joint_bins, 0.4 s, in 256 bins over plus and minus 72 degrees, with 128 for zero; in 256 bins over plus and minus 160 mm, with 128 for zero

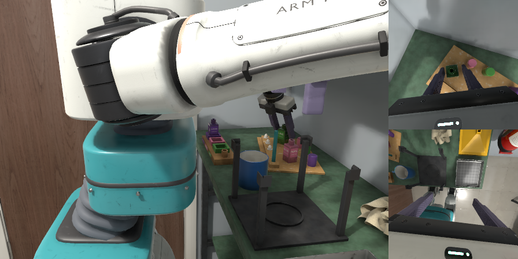R joints 103 32 -57 122 -57 115 -79, 277 -126 331, 0 0 -100, 0 -100 0, 128. L joints 17 57 -11 101 40 -85 47, 506 499 47, 38 25 -89, 54 -84 0, 54. Torso joints 335. Base. Camera 101 -575 427, 6 95 -32, 100 -6 1

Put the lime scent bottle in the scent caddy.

128 128 128 128 128 128 128 255 127 128 128 128 128 128 128 84 128 128 128 128
